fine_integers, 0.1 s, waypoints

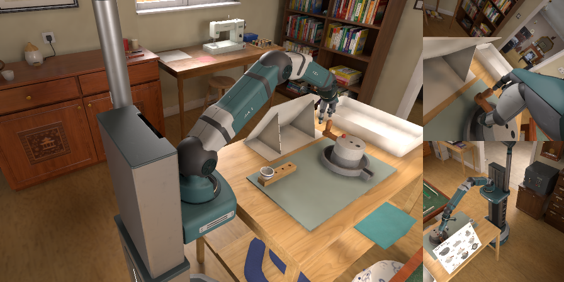R 793 111 984, 2 -2 -100, 99 16 2, 45, tips 15 6 124, 16 88 126, 6 43 73. Base. Camera -245 -521 1593, 47 69 -56, 83 -55 1
79321,11140,98359,20174,23704,-6,4497,1533,559,12439,1563,8822,12584,641,4292,7253,0,0,0

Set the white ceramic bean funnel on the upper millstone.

68968,10512,97431,20368,23680,-82,4820,1542,322,12420,1570,8981,12569,641,4309,7278,-3,0,5
